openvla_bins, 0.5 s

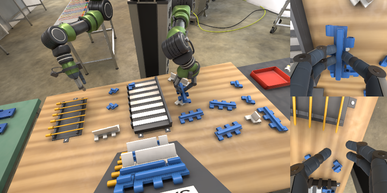R -320 -56 680, 6 57 82, -46 -71 53, 27, tips 0 -22 145, 12 21 146, -12 21 146. L 181 -36 640, 2 64 77, 100 -1 -2, 6, tips 0 13 145, 12 -11 146, -12 -10 146. Base. Camera 576, -10 -63 -77

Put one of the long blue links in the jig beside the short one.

128 128 128 128 128 128 54 128 128 128 128 128 128 128 128 128 91 121 133 135 174 184 0 128 128 128 128 128 128 128 128 128 128 128 128
